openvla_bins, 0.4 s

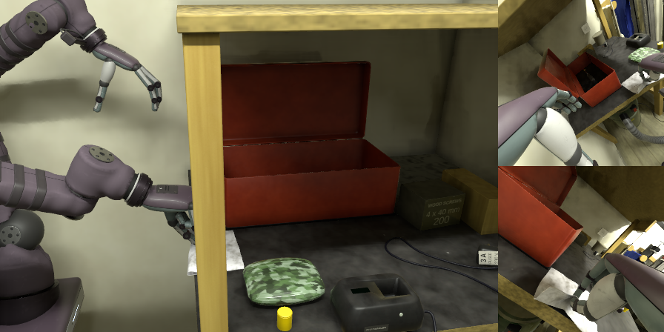R -103 146 839, 36 84 41, 92 -39 0, 0, tips 15 34 141, 15 47 142, 7 37 68, -9 36 59, -22 35 54. L -296 -143 981, 0 93 38, -99 6 -15, 114, tips 15 24 137, 21 -109 141, 4 -109 141, -13 -110 136, -28 -111 118. Camera 493, 0 -92 -38

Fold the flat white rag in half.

143 120 129 120 106 175 0 128 128 128 128 128 128 128 128 128 128 128 128 128 128 128 128 128 127 128 128 128 255 128 128 128 128 128 128 128 128 128 128 128 128 128 128 128
